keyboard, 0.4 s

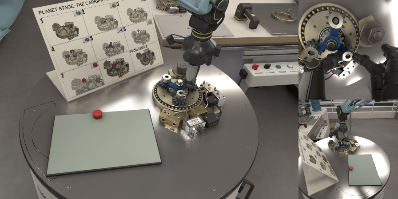R 186 511 685, 7 98 16, 38 -18 91, 24, tips 0 -26 175, 30 94 176, 0 21 177, -30 99 175. Base. Camera 584, 5 67 74, 100 -7 0

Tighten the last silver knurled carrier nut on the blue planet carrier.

> a1 r1 x14 thumb 0 -9 3 middle 0 15 6
